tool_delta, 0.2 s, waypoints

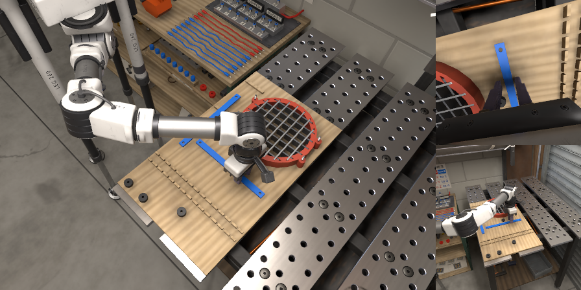R 78 826 405, -1 100 0, -69 -1 -72, 28. Base. Camera 859, 1 85 52, 100 -1 0

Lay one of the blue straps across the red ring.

R500500506
